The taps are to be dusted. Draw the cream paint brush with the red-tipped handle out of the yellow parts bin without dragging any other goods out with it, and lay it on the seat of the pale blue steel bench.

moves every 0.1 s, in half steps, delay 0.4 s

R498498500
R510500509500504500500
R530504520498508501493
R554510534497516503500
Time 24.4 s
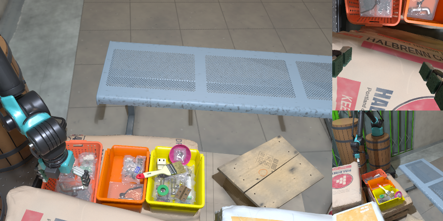C550 R430735364500600500599500485116

R570514542495526503486
R577516546493532502500
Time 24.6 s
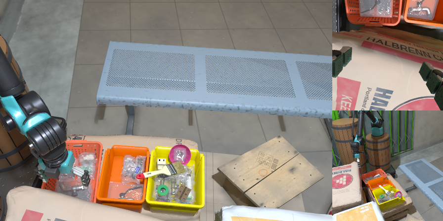C550 R430735364500600500599500484116

R575516547493536504486
R572516544495538505500
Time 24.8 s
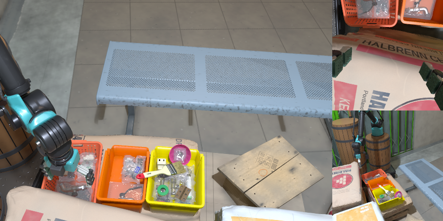C550 R436736368499600499598501478116

R568516541495538505492
R564518540493536504500
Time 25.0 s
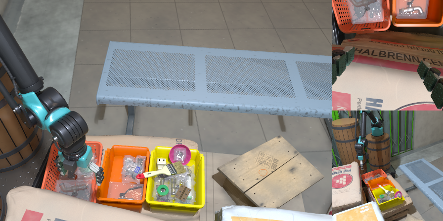C550 R445738372497600497594502467101

R564520540493536502491
R566520541493536502500
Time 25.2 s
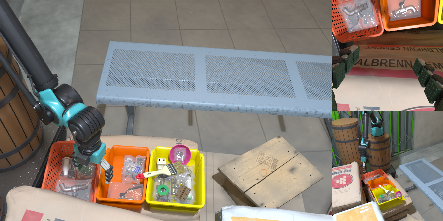C550 R453740377494600495588503453096

R566522541495536505496
R570528544495538505500
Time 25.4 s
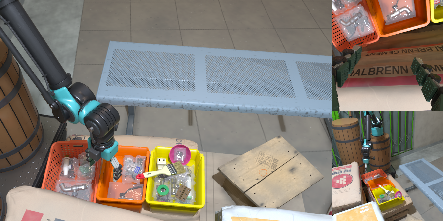C550 R460743381491599493581503441089

R574536545493538504500
R572544544493532502500
